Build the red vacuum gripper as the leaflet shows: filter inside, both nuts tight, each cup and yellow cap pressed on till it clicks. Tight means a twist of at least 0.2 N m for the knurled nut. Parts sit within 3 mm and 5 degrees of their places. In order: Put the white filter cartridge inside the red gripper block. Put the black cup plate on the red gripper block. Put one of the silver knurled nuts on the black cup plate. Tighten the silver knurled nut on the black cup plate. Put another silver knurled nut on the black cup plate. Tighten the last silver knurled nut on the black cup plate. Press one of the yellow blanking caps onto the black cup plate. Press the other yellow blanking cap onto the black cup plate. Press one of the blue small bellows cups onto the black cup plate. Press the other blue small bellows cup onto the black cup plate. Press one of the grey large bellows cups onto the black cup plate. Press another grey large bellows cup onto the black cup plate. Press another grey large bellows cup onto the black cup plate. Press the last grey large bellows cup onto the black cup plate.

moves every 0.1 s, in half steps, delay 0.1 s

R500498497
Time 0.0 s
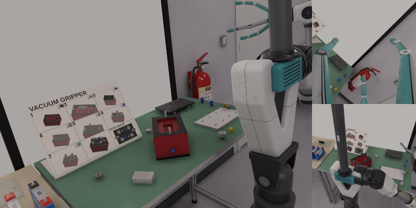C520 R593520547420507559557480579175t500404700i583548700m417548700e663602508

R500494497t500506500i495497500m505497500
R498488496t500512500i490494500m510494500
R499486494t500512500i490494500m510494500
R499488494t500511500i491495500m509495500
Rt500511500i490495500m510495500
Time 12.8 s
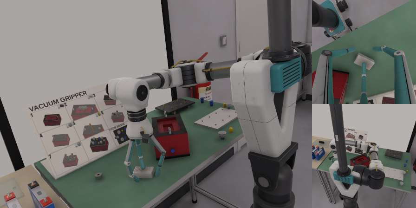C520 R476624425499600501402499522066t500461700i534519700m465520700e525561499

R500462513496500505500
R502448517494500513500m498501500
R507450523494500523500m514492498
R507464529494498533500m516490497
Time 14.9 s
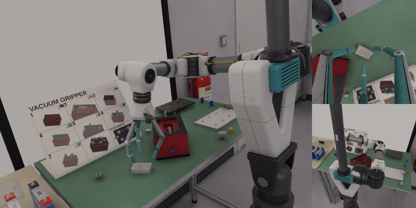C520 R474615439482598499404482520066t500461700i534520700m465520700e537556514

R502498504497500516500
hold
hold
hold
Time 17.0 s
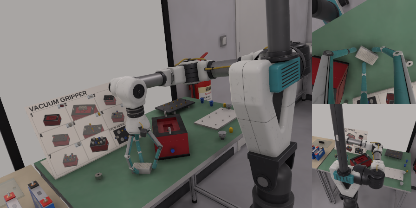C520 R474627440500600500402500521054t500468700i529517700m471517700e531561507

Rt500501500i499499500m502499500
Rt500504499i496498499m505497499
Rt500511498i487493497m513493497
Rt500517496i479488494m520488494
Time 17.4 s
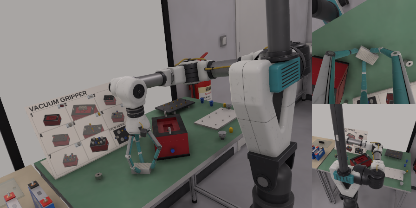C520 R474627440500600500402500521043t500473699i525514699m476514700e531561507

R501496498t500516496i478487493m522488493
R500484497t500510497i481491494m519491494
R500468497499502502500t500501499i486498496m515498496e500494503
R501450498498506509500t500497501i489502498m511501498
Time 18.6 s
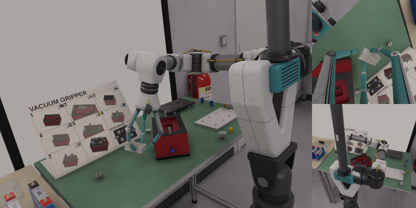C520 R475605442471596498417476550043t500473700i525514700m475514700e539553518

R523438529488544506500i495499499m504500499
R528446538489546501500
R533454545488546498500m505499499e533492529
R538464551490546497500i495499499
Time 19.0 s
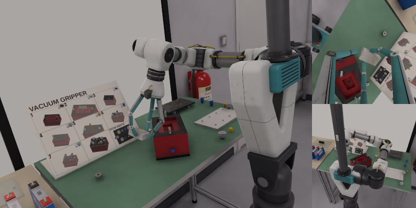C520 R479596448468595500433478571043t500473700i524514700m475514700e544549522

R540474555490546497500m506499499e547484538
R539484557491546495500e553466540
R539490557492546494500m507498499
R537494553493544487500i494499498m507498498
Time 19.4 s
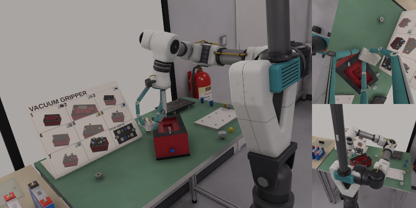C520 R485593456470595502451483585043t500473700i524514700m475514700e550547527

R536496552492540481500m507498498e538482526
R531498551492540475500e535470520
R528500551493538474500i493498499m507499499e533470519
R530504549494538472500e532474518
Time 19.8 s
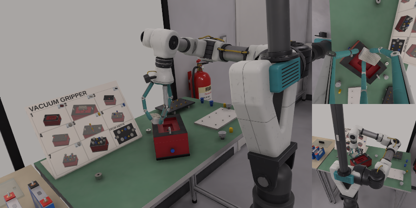C520 R493592467483598503474493596042t500473700i525514699m476513700e558542532

R531510551494536472500m508499499e535474518
R530520549494532475500i492499499m508499498e535486518
R527530543495524481500
R519538528497514488500m508499498
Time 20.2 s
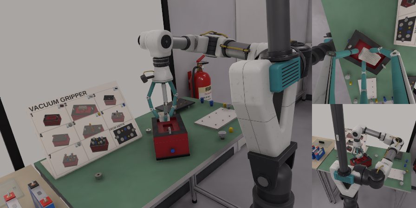C520 R499596475497600501492499600042t500473700i525513700m476513700e563539535

R510538513i491499498m508499498
R503526503m509499498
hold
Ri490498498
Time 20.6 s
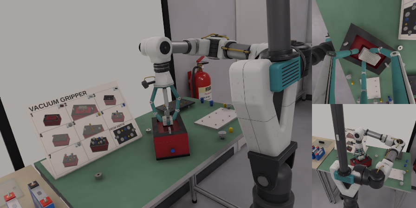C520 R500601477500600500494500600042t500473700i525513700m476513699e565542536

hold
hold
R502506488509498502500
R501512480515494504500i489498497m510500498
R501516480
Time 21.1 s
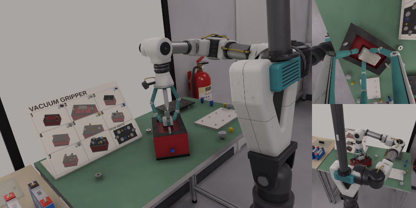C520 R500601477500600501494499600042t500473700i525513700m476513699e564542535

R500516487503498503500
R501514496i489499497
R501512498497500500500m511499498
R500508500
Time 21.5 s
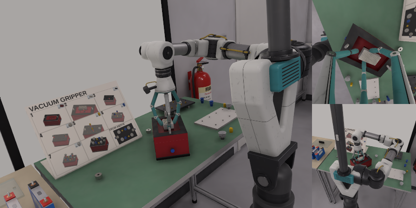C520 R500604475498600505492495600042t500473700i524513699m476514700e562542534

R500504500i488499498
R499502502
R497502503503500500500m512498498
R500504500506500499500
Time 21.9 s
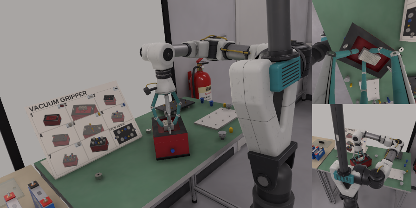C520 R500605475498600505492495600042t500473700i524513699m476514700e563543535

R500508497507500501500
R501510493510500500500m512500498
R501510493512500502500m513500498
R501508493i487500498
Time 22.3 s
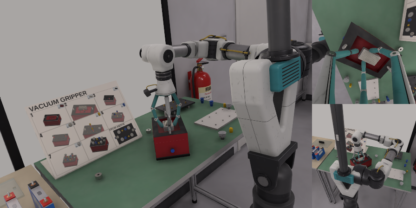C520 R500607475498600509492491599041t500473700i524513699m476512700e561542534

R499508494507500501500m513500497
Ri487499497m513500497
Ri486499497
Rt500498501
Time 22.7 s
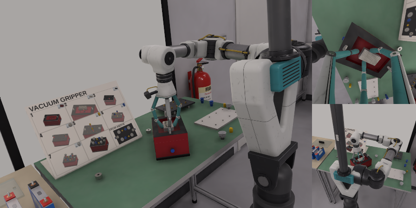C520 R500607475498599512492488599041t500475699i524514700m476514700e560541533

Rt500497501
Ri486498496m513499496
hold
Rt500490502i491501497m508502497
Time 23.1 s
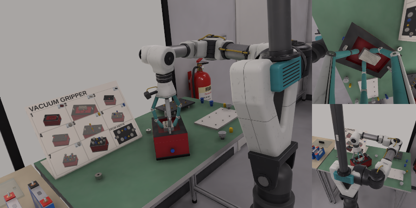C520 R500607475498599512492488599041t500475699i524514700m476514700e560542533

Rt500483502i497504498m503505498
Rt500481501i498505498m501506498
Rt500480502i499505499m500506499
R501508496t500482502i501503500m499504500
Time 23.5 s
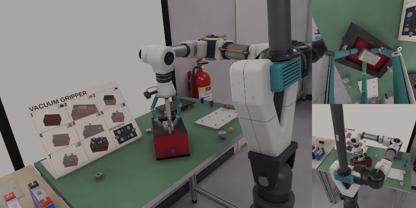C520 R500607475498599512492488599050t500468698i525518698m475518698e560541533

Rt500483502i502502500m498502500
Rt500483502i503502501m497501501
Ri505500501m496499501
R502502491t500484502i505499501m496498501
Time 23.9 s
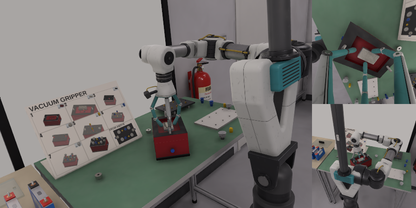C520 R500607476498599512492488599057t500465698i527520699m472521698e560541533

R502488491t500484502m497498501
R502468494502500501500t500484502
R502444494501500506500i501500500
R507428508499498514500
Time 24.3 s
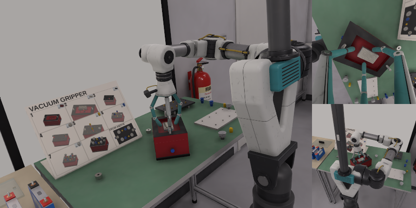C520 R500605476498599512492488599066t500456700i531519699m468519699e560539533

R514426537499498527500t500497500
R522440572498498534500t500508499
R526462598500498536500t500513499
R528484615503498528500t500511499
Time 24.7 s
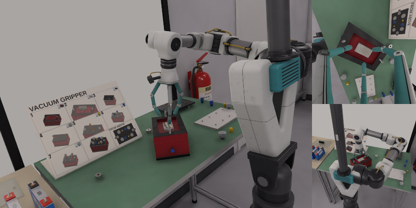C520 R501594483483598511493488599067t500454700i532519699m468518700e577537540

R525504625506498515500
R523514628509500505500
R520520629511500499500
R521522630511500496500
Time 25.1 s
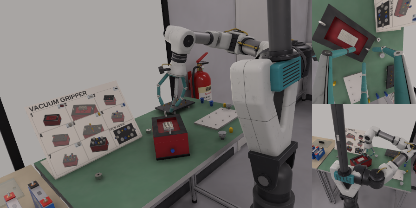C520 R505594504474596514493484599062t500462699i532519699m468518700e596541545

R522524633511500496500
R523524631510500498500
R523524631510500498500
R523524631510502498500
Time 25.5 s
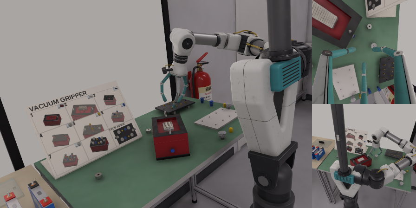C520 R509598527476595518493479598062t500462699i532519699m468518700e609545546

R523522631511502496500e560508499
R523524631511500496500
R522522633511500496500
R523522631510500498500
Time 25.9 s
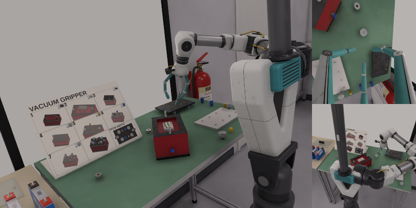C520 R513602546477595523493475597062t500462699i532519699m468518700e616546546

R523522631508500496500
R519522626506502489500
R514518617500502477500
R510516603494504467500
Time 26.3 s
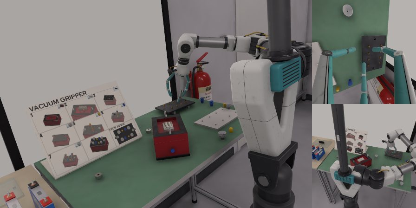C520 R518606571482595526492472596062t500462699i532519699m468518700e618547545

R504512591489504460500
R503510582485504457500
R504510578485504457500
R505510571488504464500
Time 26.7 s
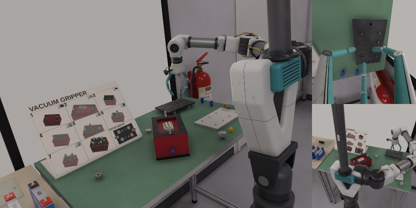C520 R521610587504598519488482598062t500462699i532519699m468518700e600545546

R507508562492504475500
R506504543497502485500
R507500523
hold
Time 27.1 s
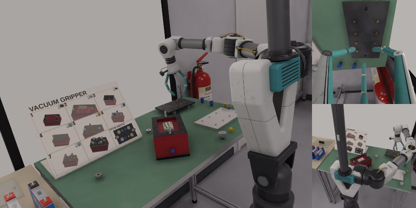C520 R522611597518598513488489599062t500462699i532519699m468518700e588544544

hold
hold
R500498497
Rt500490500i510505500m507496500
Rt500488501i510506501m506497501
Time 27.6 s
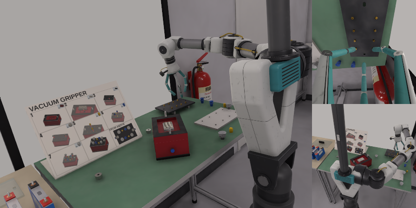C520 R523611597519597513488489599062t500462699i532519699m468518700e588544544

Rt500488501i510506501m506497501
Rt500488500i510506500m506496500
Rt500488500i511506500m507496500
Rt500489500i511506500m507496500
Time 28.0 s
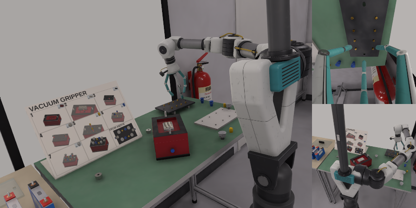C520 R523611598519597514488489599078t500444700i547527700m477513700e588544544

Rt500492500i510505499m506496499
Rt500493500i508504499
Rt500494500i506503500
Rt500495500m501500500
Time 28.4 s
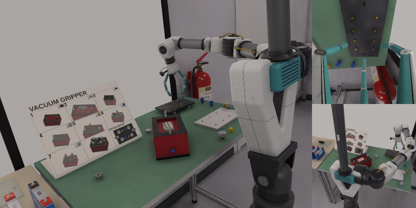C520 R523611598519597514488489599090t500432700i559534699m484509699e588544544

Rt500496500i503502500
Rt500496500i503502500
hold
Rt500497501i502502501
Rt500497501i502501501
Rt500496500i503501500
Rt500495500i504502500
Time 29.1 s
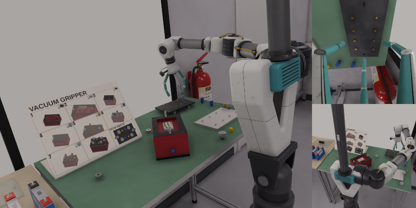C520 R523611597519597514488489599101t500423701i566538700m485509699e588544544

R500496497t500495500
Rt500496500i503502500
Rt500495499i503502500
Rt500495499i503502500
Rt500496500i503502500
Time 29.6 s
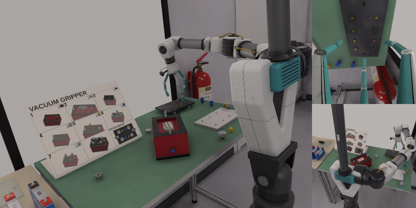C520 R523611598519597514488489599110t500415700i571541700m485509699e588544544

Rt500497500i503502500
Rt500496500i503502500
R498504496t500492498i506503499
R497518495t500492498i506503499
R497534495t500493498i506503499
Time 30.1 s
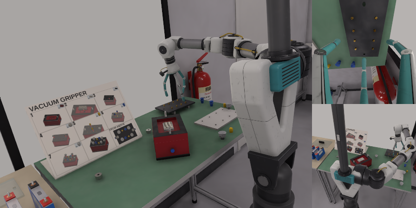C520 R523611598519597514488489599119t500408700i576544700m485509699e588544544

R497544495i505503499
R497544495t500498500i505503499
R498540496
R498532496
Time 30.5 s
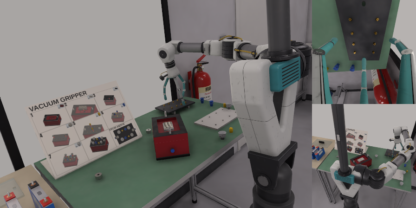C520 R522619597519597513488489599130t500401698i585549698m485509699e587548544

R500522497
R500514497
hold
hold
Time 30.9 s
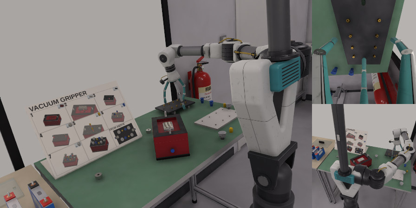C520 R522623597519597514488489599131t500401698i586549698m485509699e587549544

hold
hold
Rt500506500i494497501
Rt500521506i481489506
Rt500522506i481489506
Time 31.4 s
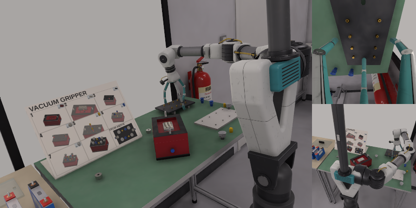C520 R522624597519597514488489599119t500410700i578545700m485509699e587550544

Rt500522505i481489505
Rt500522504i481488504
R500496497502500501500t500522503
R500496497t500522503
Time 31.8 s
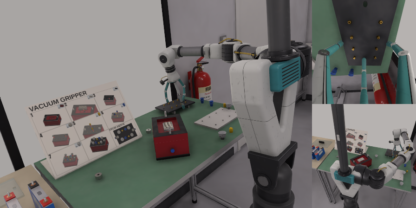C520 R522624597519597513487489599107t500422704i569546703m485509699e587550544

Rt500522503
Rt500522503
hold
hold
hold
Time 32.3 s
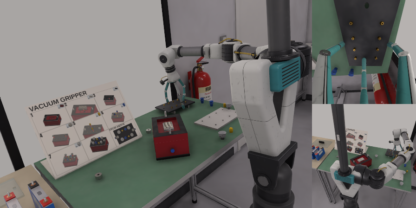C520 R522624597519597513487489599105t500426705i569549703m485509699e587550544

R500482497
R501466496
R500444487502498501500
R501426473500494503500
R501416447500490503500
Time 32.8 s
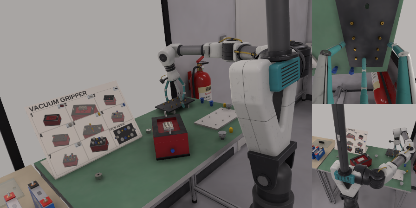C520 R522619597519597514487488598105t500427705i570550702m485509699e588547544

R503412420499484502500
R504420396499476502500m500499500
R504430380499470502500
R504444370499466502500
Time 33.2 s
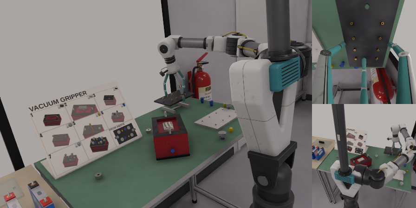C520 R522608587517597516479488597105t500427705i570550702m485509699e594543545

R505452366497464500500m500500501
R504456364497464500500e533474501
R504456364497464500500e522462498
R505456366497464500500e518462497
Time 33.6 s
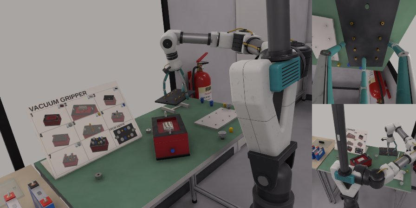C520 R522599563512597520457487590105t500427705i570550702m485509700e602538545

R506456364496464499500e511450493
R506458364496464499500e505456494
R506458364496464499500e496462492
R505460363497464500500e490458490
